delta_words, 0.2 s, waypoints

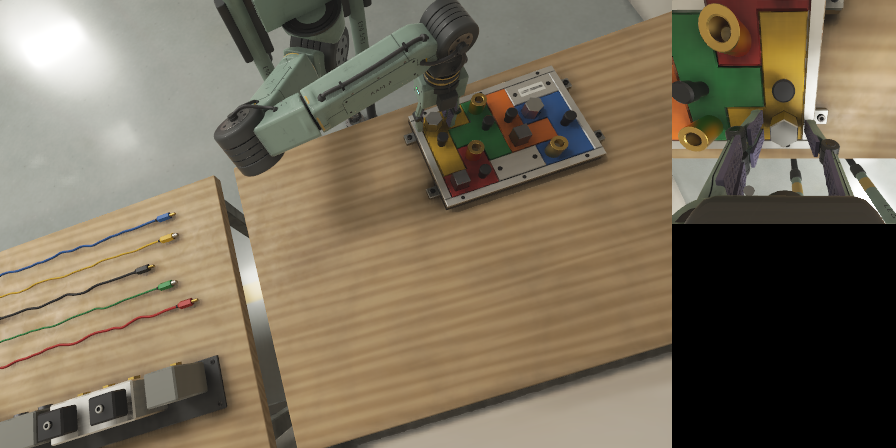R 97 717 448, 0 100 0, -96 0 -28, 53. Base. Camera 769, -16 94 29, 99 16 0

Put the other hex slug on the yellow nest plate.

R up 16
